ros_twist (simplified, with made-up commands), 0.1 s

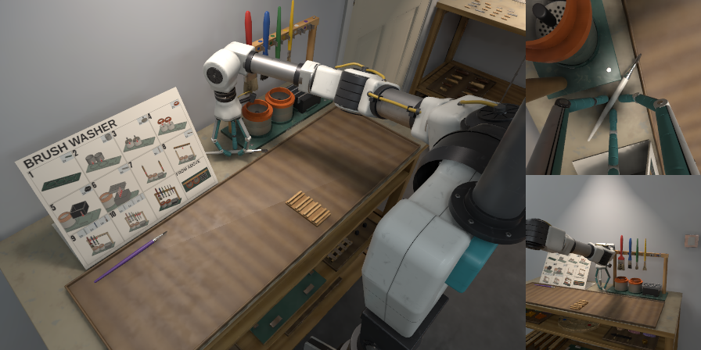R 671 -201 21, -6 -6 -100, -70 72 0, 24, tips 0 -18 199, 16 9 199, -16 9 200. Base. Camera -30 386 851, 49 -50 -72, -70 -71 2

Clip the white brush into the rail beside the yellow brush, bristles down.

twist: {linear: {x: -0.003, y: -0.001, z: -0.010}, angular: {x: 0.00, y: 0.00, z: 0.00}}
gripper: {position: 0.024}
thumb: {thumb_x: 0.000, thumb_y: 0.000, thumb_z: 0.000}
index: {index_x: 0.000, index_y: 0.000, index_z: 0.000}
middle: {middle_x: 0.000, middle_y: 0.000, middle_z: 0.000}
cmd_vel: {linear: {x: 0.000, y: 0.000}, angular: {z: 0.00}}
